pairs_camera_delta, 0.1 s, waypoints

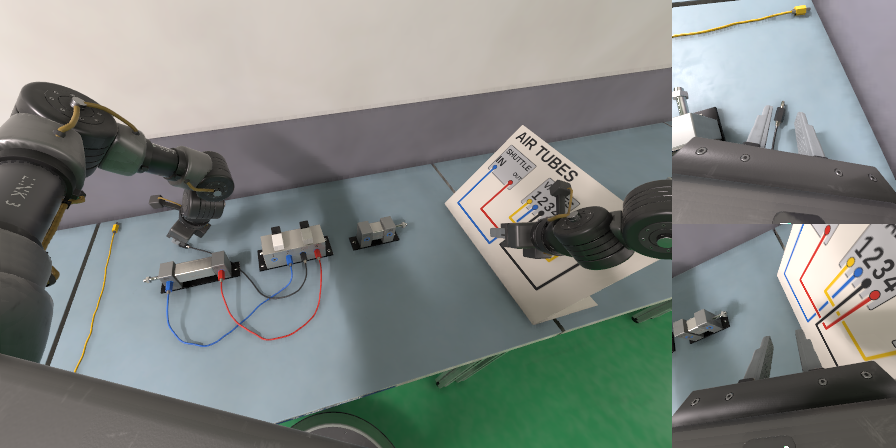R 379 18 635, -4 -1 100, 100 -4 4, 32. L -427 30 780, -62 37 69, 26 -74 63, 32. Base. Head 12 50. Camera 672, 0 -65 -76

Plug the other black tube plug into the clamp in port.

R: position x=+0 y=+0 z=+0 rotation rx=+0.2 ry=+0.1 rz=+0.3 | L: position x=-5 y=+10 z=+11 rotation rx=+0.3 ry=+0.1 rz=-0.1 grip=-5 | base forward=+0 left=+0 turn_left=+0.0 | head pan=-1.0 tilt=+0.0
